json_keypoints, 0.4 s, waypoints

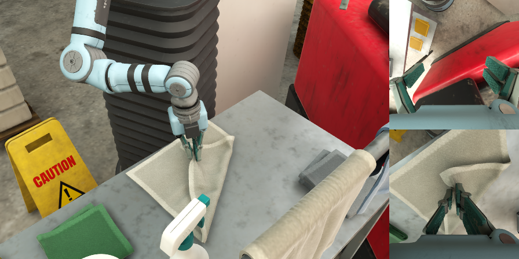R 312 -367 58, 7 5 -100, 79 61 9, 7. L 552 212 263, 0 0 -100, 0 100 0, 120. Camera 569 -896 714, -31 65 -70, 91 42 -1
{"right": {"points": [303.8, -373.1, 177.6, 301.4, -374.9, 56.9, 322.4, -358.6, 59.2]}, "left": {"points": [552.1, 212.1, 383.2, 552.0, 282.1, 263.2, 552.1, 142.1, 263.2]}}

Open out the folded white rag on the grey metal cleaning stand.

{"right": {"points": [380.4, -360.4, 225.6, 377.8, -361.5, 104.9, 402.8, -354.9, 107.1]}, "left": {"points": [552.0, 212.0, 383.2, 551.9, 281.9, 263.2, 552.0, 141.9, 263.2]}}
